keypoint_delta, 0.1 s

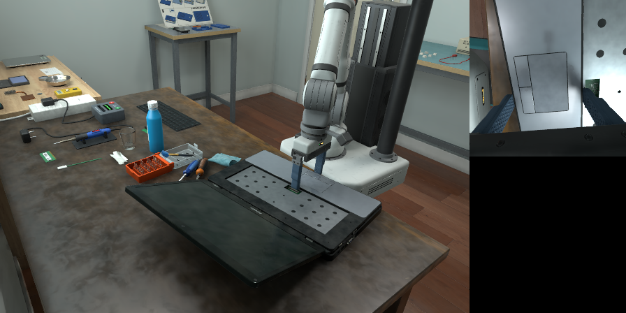R 203 509 807, -1 100 -1, -69 -2 -72, 96. Base. Camera 546, 1 49 87, 100 -2 0

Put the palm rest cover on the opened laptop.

R497508496501495501514505515 B500500500
